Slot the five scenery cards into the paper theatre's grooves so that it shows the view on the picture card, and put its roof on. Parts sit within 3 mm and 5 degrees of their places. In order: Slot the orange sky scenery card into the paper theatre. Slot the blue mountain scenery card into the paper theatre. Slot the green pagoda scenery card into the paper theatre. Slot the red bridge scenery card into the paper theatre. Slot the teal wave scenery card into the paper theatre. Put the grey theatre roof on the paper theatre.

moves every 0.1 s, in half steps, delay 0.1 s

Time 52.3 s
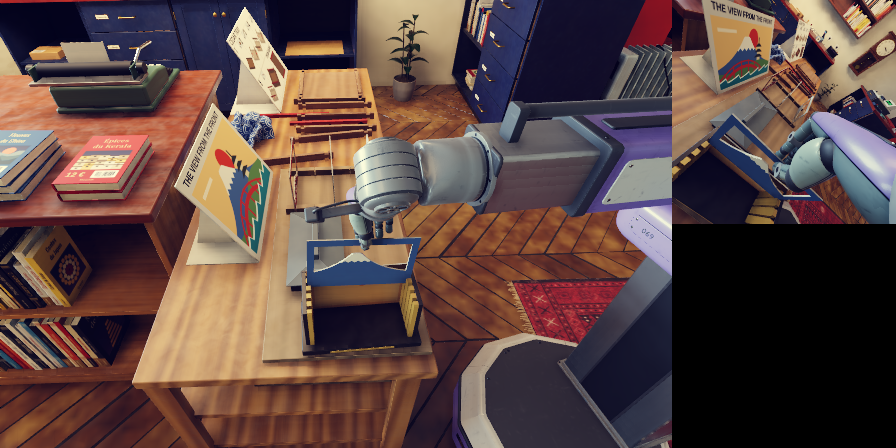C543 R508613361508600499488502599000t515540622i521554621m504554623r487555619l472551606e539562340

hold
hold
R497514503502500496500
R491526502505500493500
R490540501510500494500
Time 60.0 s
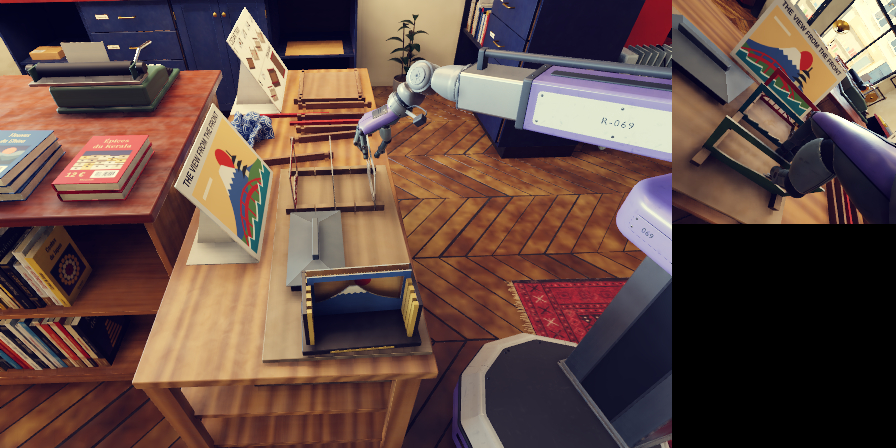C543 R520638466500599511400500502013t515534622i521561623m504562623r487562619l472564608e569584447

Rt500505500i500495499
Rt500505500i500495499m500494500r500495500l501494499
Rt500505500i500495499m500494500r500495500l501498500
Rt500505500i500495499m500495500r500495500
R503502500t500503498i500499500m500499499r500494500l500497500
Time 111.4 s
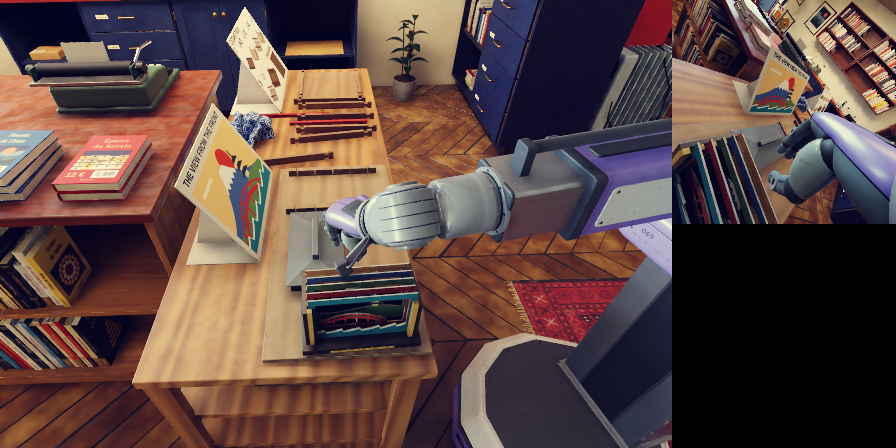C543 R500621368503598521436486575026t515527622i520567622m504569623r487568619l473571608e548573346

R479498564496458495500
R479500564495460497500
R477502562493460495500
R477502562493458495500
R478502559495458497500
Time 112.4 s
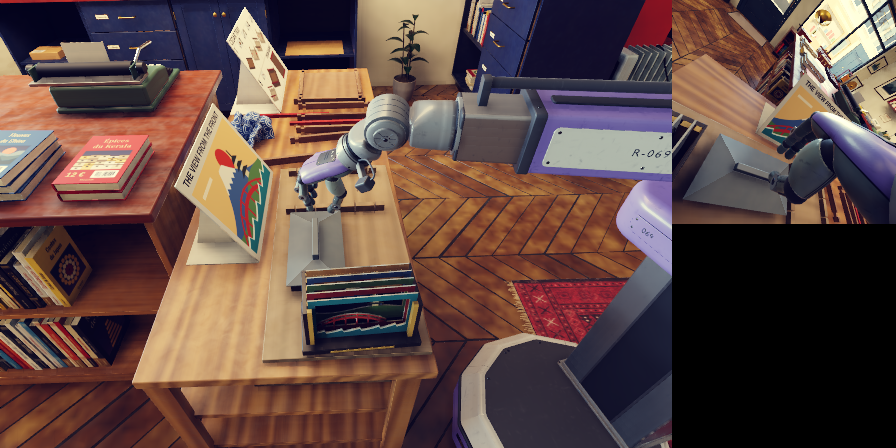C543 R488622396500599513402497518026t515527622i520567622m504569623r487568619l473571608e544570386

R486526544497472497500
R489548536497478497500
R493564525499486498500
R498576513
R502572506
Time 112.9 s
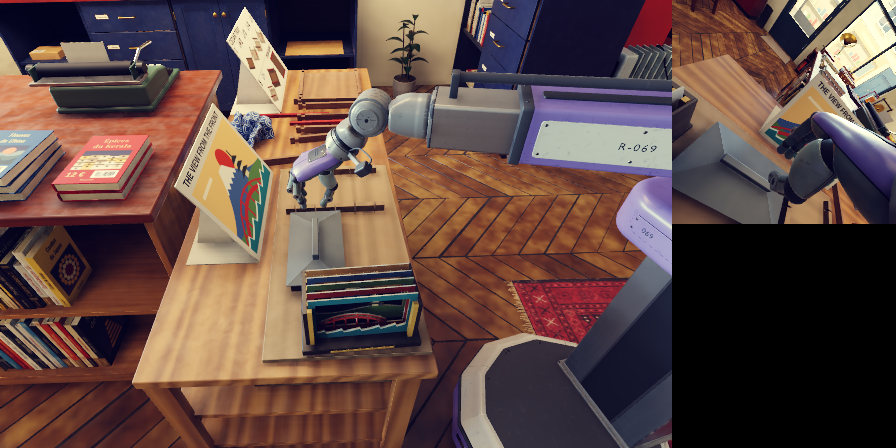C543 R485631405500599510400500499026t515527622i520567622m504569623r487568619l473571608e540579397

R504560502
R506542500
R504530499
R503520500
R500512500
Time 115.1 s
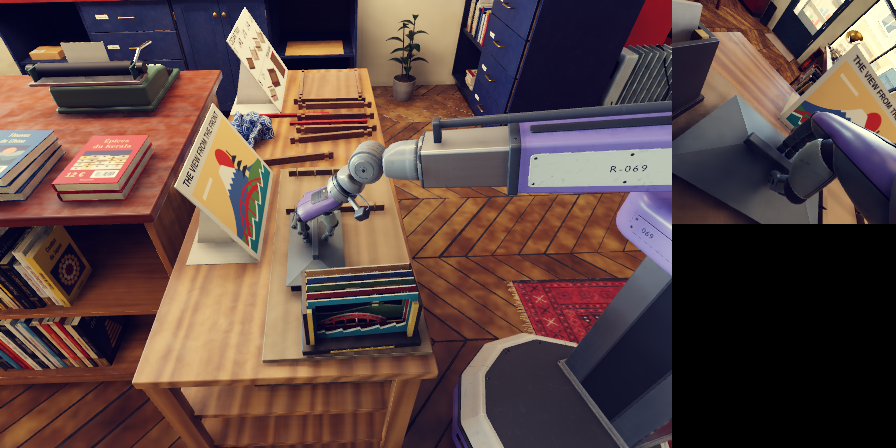C543 R485653404500599510400500499026t515527622i520567622m504568623r487568619l473571608e540596397

Rt500505500m500494500r500496500l500498500
Rt500506500i500496500m500494500r500496500l500498500
Rt500506500i500493499m500494500r500496500l500498500
Rt500505500i500493499m500499500r500496500
R503502500t500506499r500501500
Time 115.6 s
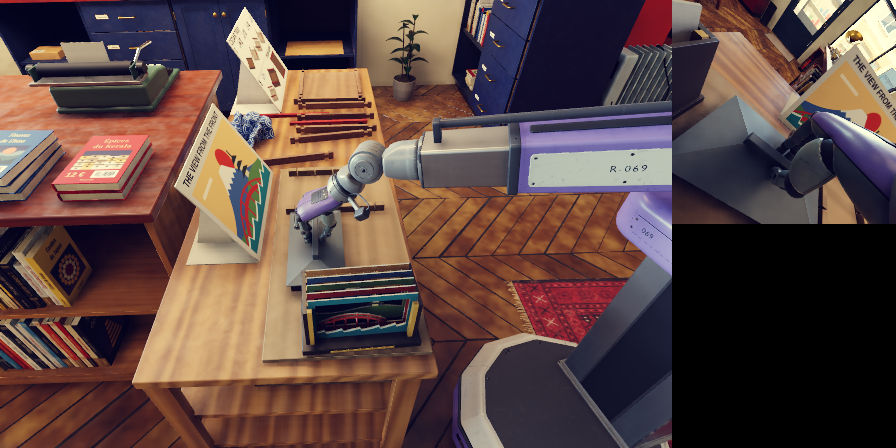C543 R485653404500599510400500499013t515533623i521562623m504561624r487562619l473568608e540596397

Rt500507499i499500500r500501500l500497500
Rm500499499l500493500
Rt501503499i500499500m500497499l500492500
Rt501508497i500495499m500495498r500499500l500492499
Rt502515494i500491498m500493498r500498499
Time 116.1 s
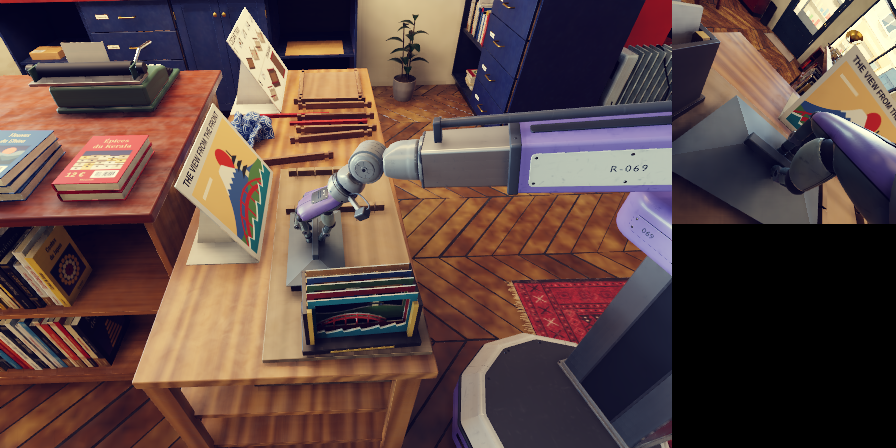C543 R485653404500599510400500499012t514535623i521562623m504562624r487563620l472560608e540596397

Rt503520491i500489497m500493497r501497499
Rt503519492m500493497
hold
Rm501493497
R501498502
R503490500
R501478502
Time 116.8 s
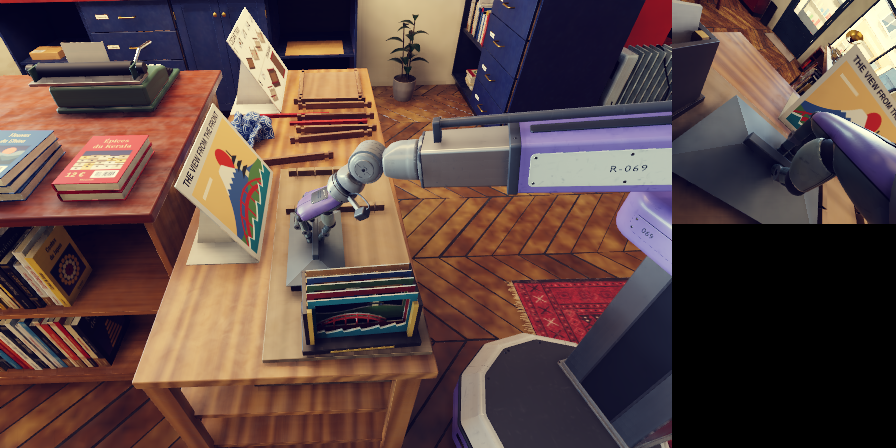C543 R485653404500599510400500499009t515536622i522560622m505561623r488562619l472556607e540596397

R501466502
R501454502
R504442502
R504428502
R502420506
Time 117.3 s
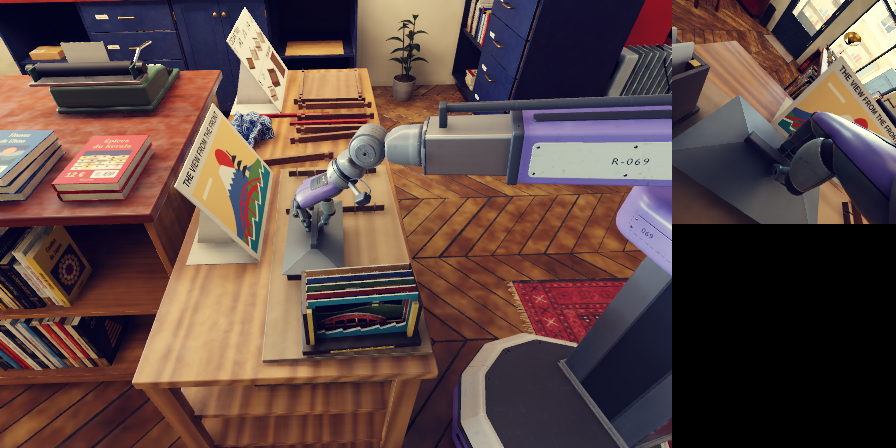C543 R485641404500599510400500499009t515537622i522560622m505561623r488562619l472556607e541586397

R501414504
R501412504
R504420502
R503434500
R502454499
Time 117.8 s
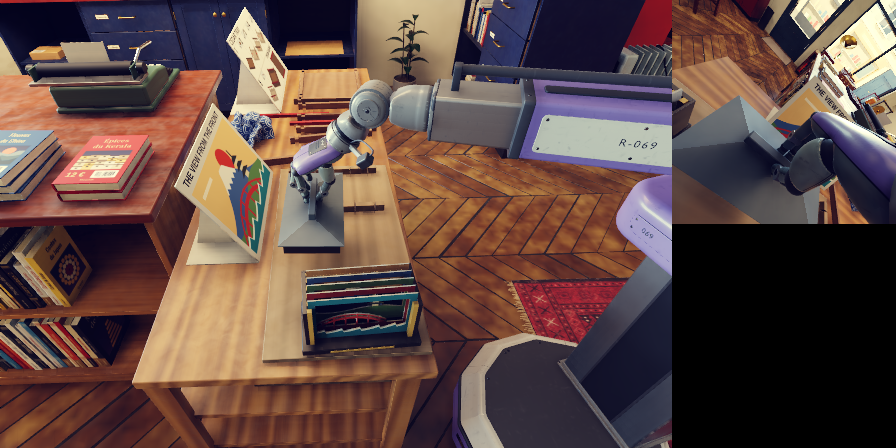C543 R486621405500599510400500499009t515537622i522560622m505561623r488562619l472556607e541570397

R502472499
hold
hold
R501500502
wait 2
R503498495500502500500
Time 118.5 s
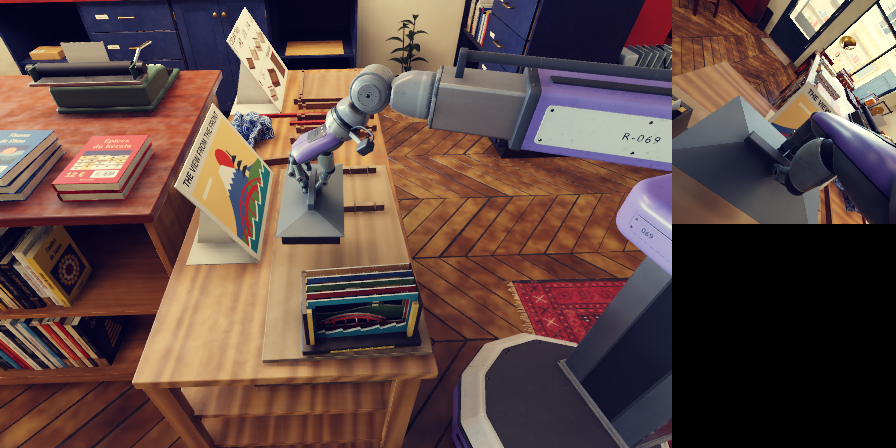C543 R485618405500599510400500499009t515537622i522560622m505561623r488562619l472556607e541567397

R505496490498508501500
R510494481498516501500
R514492474498524501500
R519492464498530501500
R521492457497536503500t501518493i499489497r499500500
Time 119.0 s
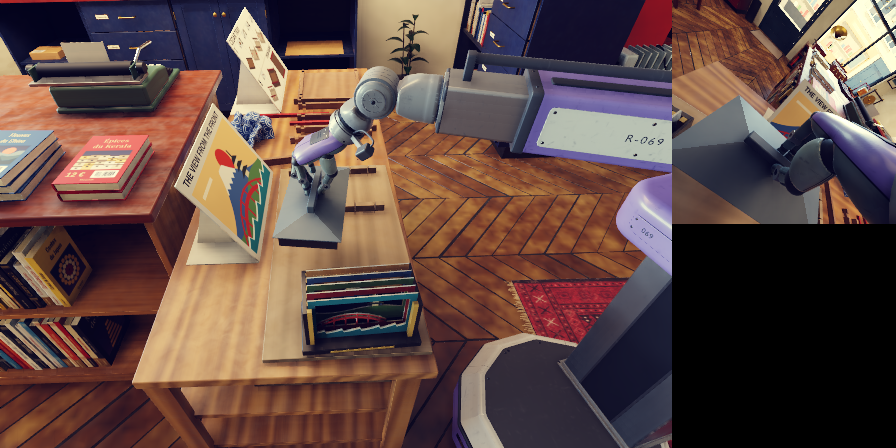C543 R488617400501600509401499514009t515537622i522560622m505561623r488562619l472556607e543566390

R523492453497540503500
R523492453497542503500
R523492453497542503500
R524492455496542501500
R527492455496542501500
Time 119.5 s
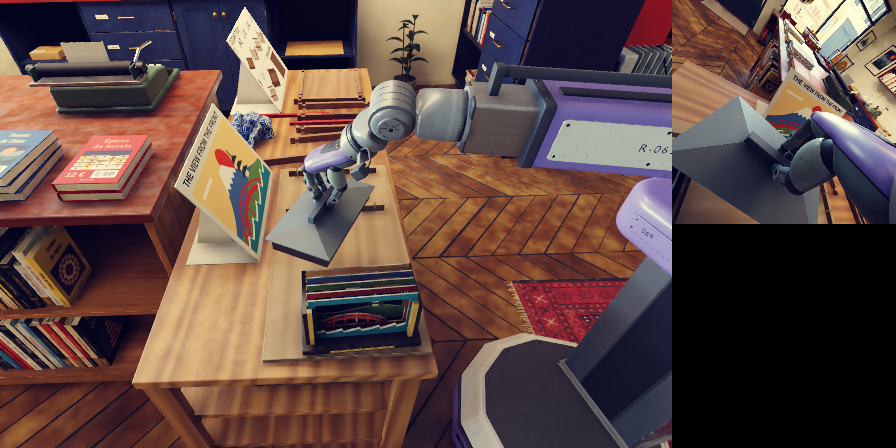C543 R493615389501600506412498547009t515537622i521560622m505561623r487562619l472556607e547565374

R527492455497542503500
R526492454498542501500
R523492451496540501500
R523492451496540501500
R523492453496542501500
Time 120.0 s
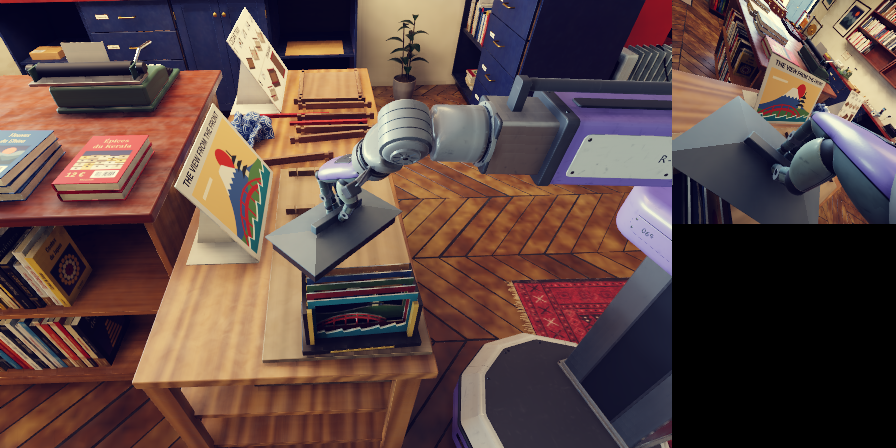C543 R499613377501600503433499574009t515537622i521560622m505561623r487562619l472556607e549563359

R526490456497542500500
R527490455497542500500
R528490457496540501500
R526492456496540501500
R523492459496538501500
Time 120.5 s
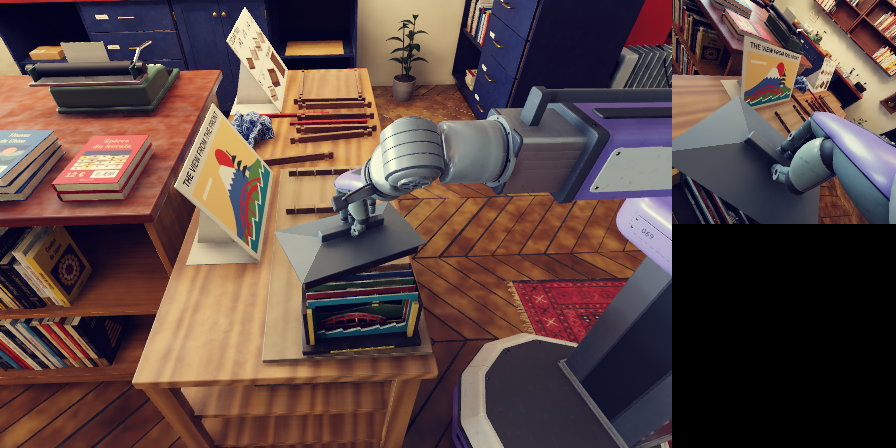C543 R505611366500600500462500593009t515537622i521560622m505561623r487562619l472556607e548561346

R521494460497536500500
R518498466497532500500
R516502473497526500500
R513510481497520500500t500518493i499488497m500494498r501499500
R511516485497514500500
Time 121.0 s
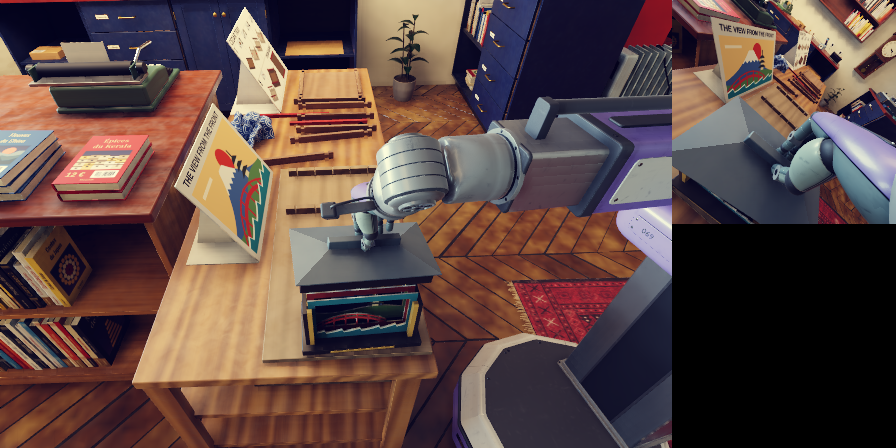C543 R509611358498600498486501599009t515536622i521560622m505561623r487562619l472556607e546561338

R506518492499508498500
R502516496500504500500
R500514500
R500514500
R503512500
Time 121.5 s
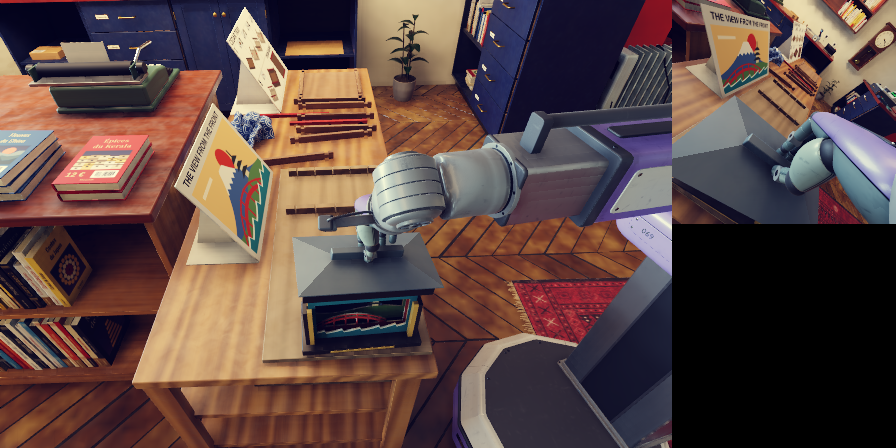C543 R510615357498600498490501600009t514536623i521559622m504561623r488562619l472556607e545564337

R503508500t502519492i500491497r500498499
R503506503
R501504504
R500504503
R501504502
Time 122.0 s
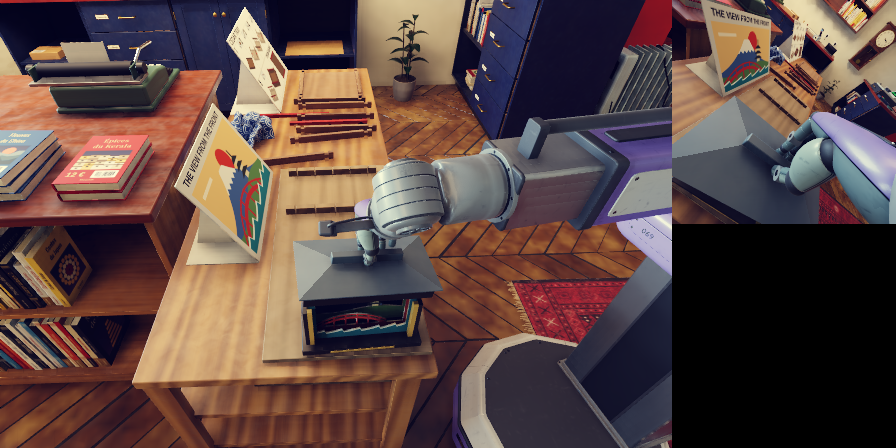C543 R510616357498600498490502600009t514536622i522559622m504561623r488562619l472556607e545565337

hold
R503500500
hold
Rt503519492r500499500
R501500502
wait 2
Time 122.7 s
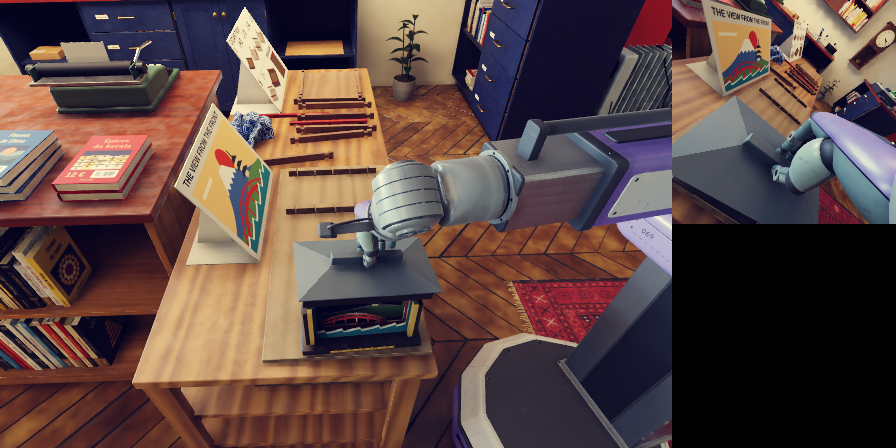C543 R510617357498600498490502600009t514536622i522559622m504561623r488562619l472556607e545566337

R503502503497504500500
R503502503497508500500
R504502505497510500500
R504502505498510501500
R504504502
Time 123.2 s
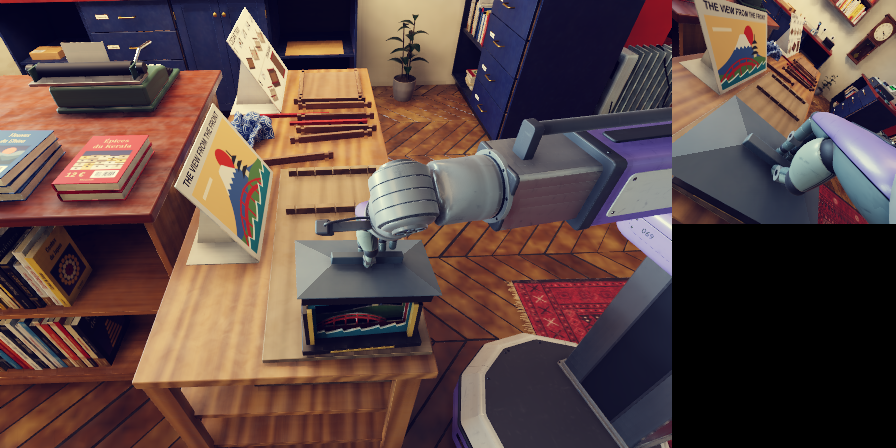C543 R510617357498600497496503600009t514536622i522559622m504561623r488562619l472556607e544566337

R504504502
R503504500
hold
hold
hold
R500504503500500497500
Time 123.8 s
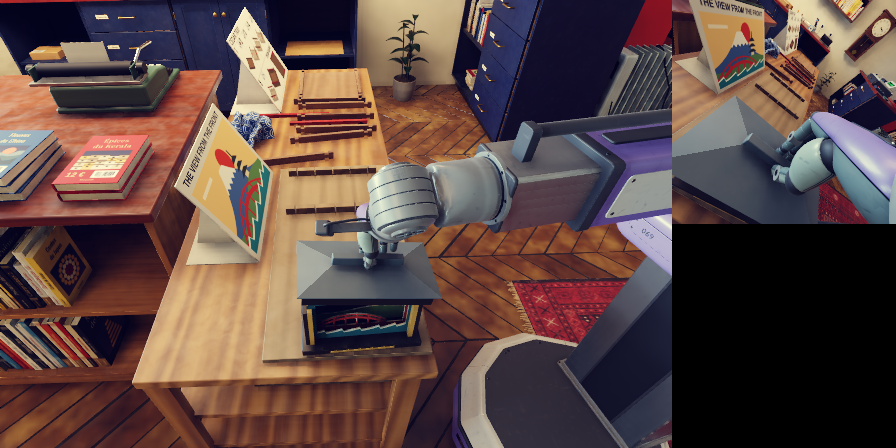C543 R510618357498600497497503600009t514536622i522559622m504561623r488562619l472556607e544566337

R498510504
R498518504502500499500
R501522504
R503520503t504519492m500495498
R501516502
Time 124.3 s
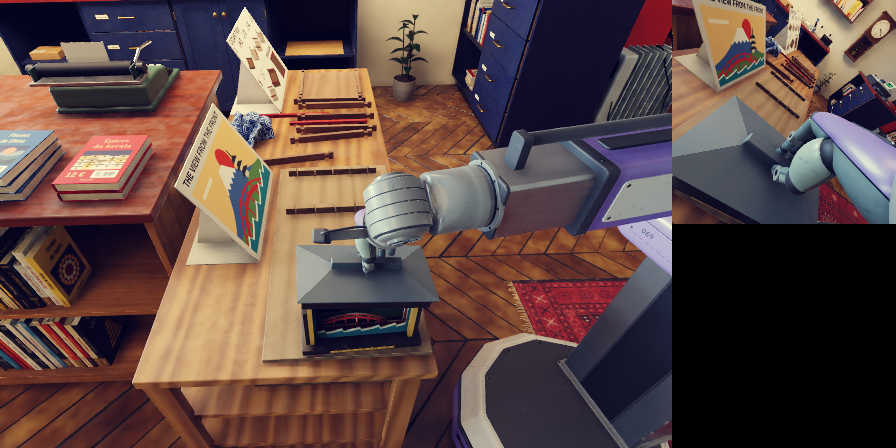C543 R510622357499600497497503600009t515536623i522559622m504561623r488562619l472556607e543570337

R497510500
R492506499
R489504502499500496500
R490508504501500492500
R491510502501500489500
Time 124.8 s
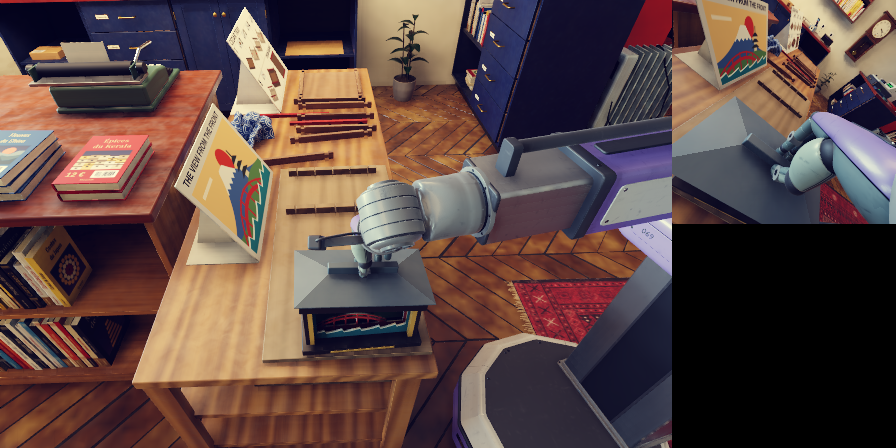C543 R508624357502600497497503600009t515536623i522559622m504561623r488562619l472556607e540571337

R493510501501500489500
R496508501501500492500
R498508501501500492500
hold
hold
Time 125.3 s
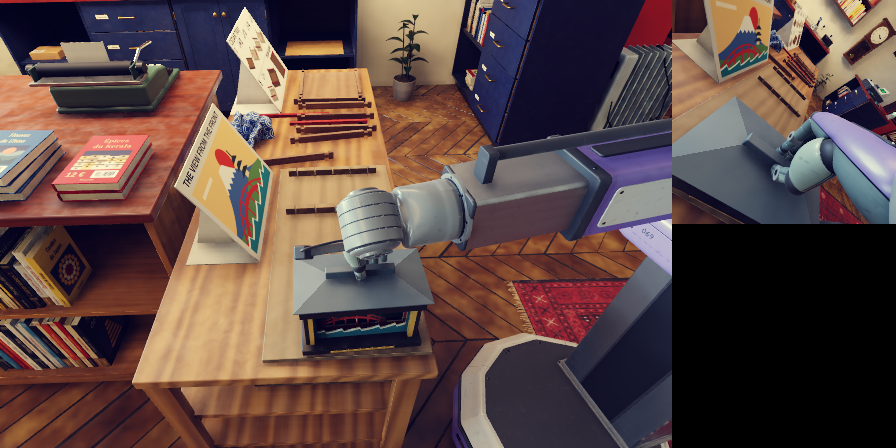C543 R507626357510600498497502600009t515536622i522559622m504561623r488562619l472556607e535573337

hold
R502500499
R502500496
R500500494
R502500496
hold
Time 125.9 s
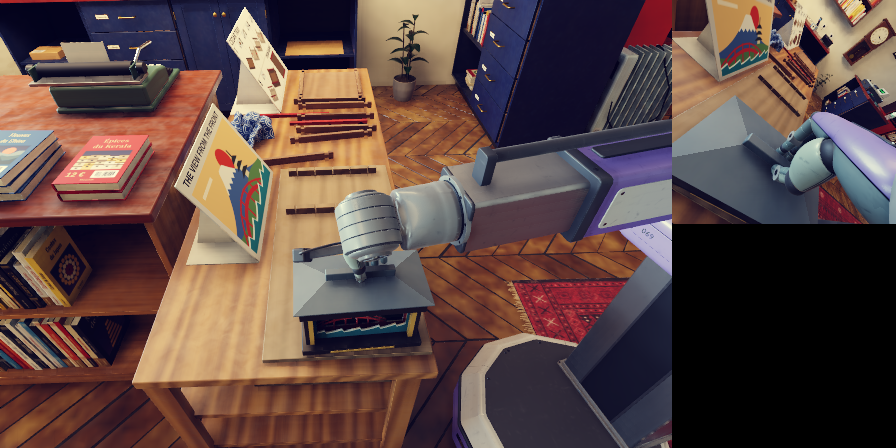C543 R507626356510600498497502600009t515536622i522560622m504561623r488562619l472556607e535573336

hold
R502502499t502510497i499495499m500497500
Rt500499500i500499500m500499500r500499500
Ri500501500m500501500r500501500l500501500
Rt500499500
Rt500499500m500501499r500501500l500502500
Ri500501500m500501499r500501500l500502500
Rt500495499i500504500m500504499r500505500l499505500
Rt500492499i500508500m500508499r500509500l499510501
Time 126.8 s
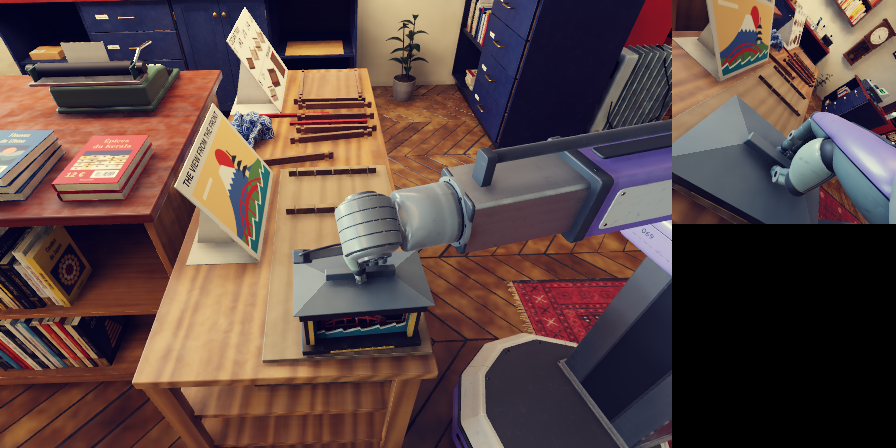C543 R507627356510600498497502600016t514533622i522564623m504565623r488566620l472559607e535573335

R501500502i499507500m500505500r500507500l500510501
Ri499503500m500502500r500502500
Rt501499500i500499500m500498500l501503500
Rr500497500
R501498502i500499500r500497500
R501492502l500501500
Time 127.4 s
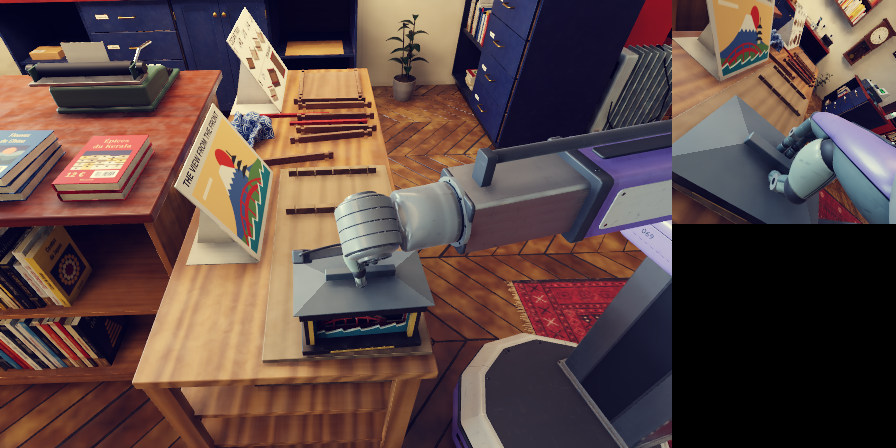C543 R507627356510600498497502600026t515527622i521568623m504568623r488570620l472570608e535573335

R501480502
R501464502
R503446500
R503430500
R501426502
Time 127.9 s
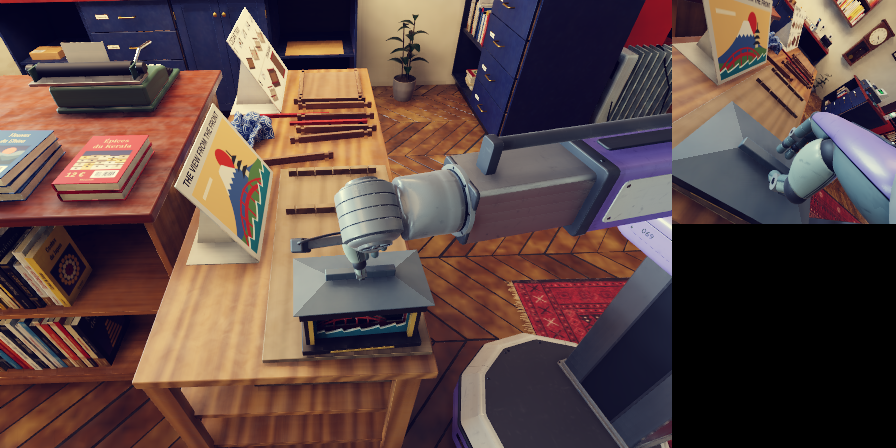C543 R507618356510600498497502600026t515527622i521568623m504568623r488568620l472571608e535565335

R500432503
R500448503
R501464502
R501480502
hold
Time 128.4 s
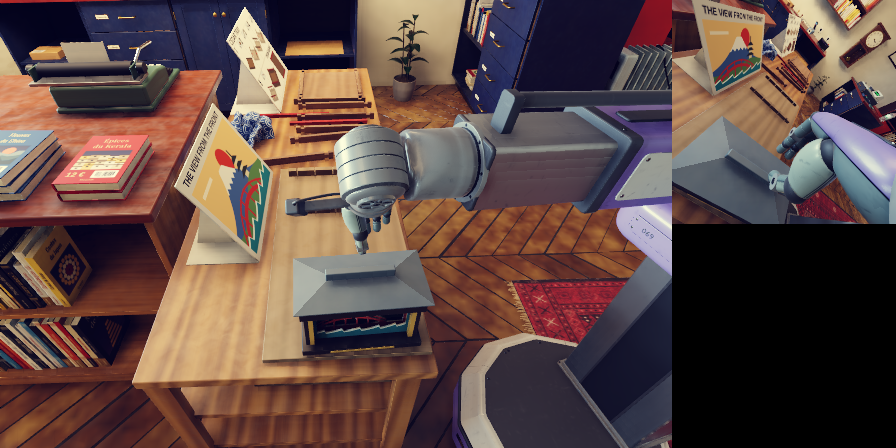C543 R507605356509600498497502600026t515527622i521568623m504568623r488568620l472571608e535555335

hold
hold
hold
hold
hold
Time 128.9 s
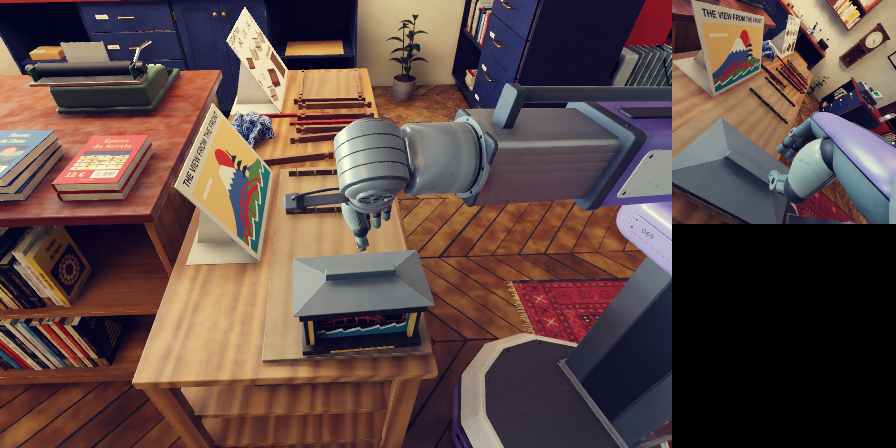C543 R507604356510600498497502600026t515527622i521568623m504568623r488568620l472571608e535555335

hold
hold
hold
hold
hold
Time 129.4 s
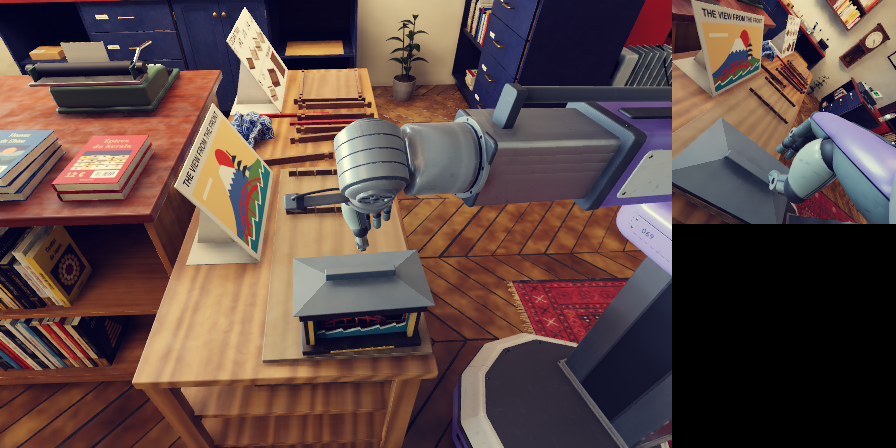C543 R507604356510600498497502600026t515527622i521568623m504568623r488568620l472571608e535555335

done
